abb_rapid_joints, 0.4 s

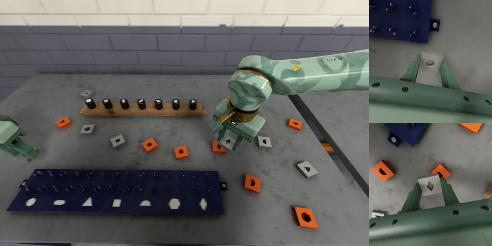R joints 113 36 -107 119 -113 92 -85, 427 -131 69, 2 0 -100, 66 75 1, 40. L joints 126 90 -118 116 121 -105 53, 388 455 65, 1 0 -100, 11 99 0, 40. Torso joints 269. Base. Head 0 49. Camera 173 0 441, 66 0 -75, 0 -100 0
T_ROB_R: MoveAbsJ [113.4,36.2,-106.9,118.8,-113.3,91.7,-85.4], vmax, fine, tool0;
T_ROB_R: g_MoveTo 39.7;
T_ROB_L: MoveAbsJ [126.0,90.3,-118.3,116.1,121.5,-105.1,52.5], vmax, fine, tool0;
T_ROB_L: g_MoveTo 39.9;
Set_torso [269.4];
Set_base [0.0,0.0,0.0];
Set_head [0.1,48.8];

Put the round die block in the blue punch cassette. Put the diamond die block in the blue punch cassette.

T_ROB_R: MoveAbsJ [114.6,25.5,-104.2,128.7,-112.1,90.3,-94.4], vmax, fine, tool0;
T_ROB_R: g_MoveTo 31.4;
T_ROB_L: MoveAbsJ [125.3,95.7,-114.8,130.8,124.6,-111.3,69.9], vmax, fine, tool0;
T_ROB_L: g_MoveTo 30.9;
Set_base [0.2,0.1,0.0];
Set_head [0.2,48.7];
